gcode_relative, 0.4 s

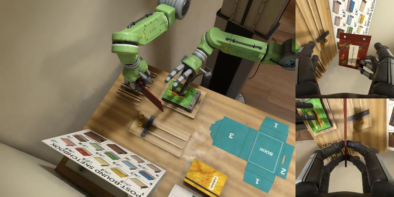R 502 -133 241, -6 1 -100, 99 -8 -6, 0, tips 18 -4 145, 18 8 145, -18 8 145, -18 -5 145. L 407 -30 192, 94 -4 -33, 33 2 95, 126, tips 18 74 147, 18 -74 147, -18 -74 146, -18 74 146. Base. Camera 779 252 1014, -28 -36 -89, -66 75 -9

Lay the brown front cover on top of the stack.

T1 G91 G1 X0.3 Y-0.2 Z0.3
T2 G91 G1 X22.6 Y-14.1 Z4.0 A1.1 B-11.1 C-1.7 S125.8
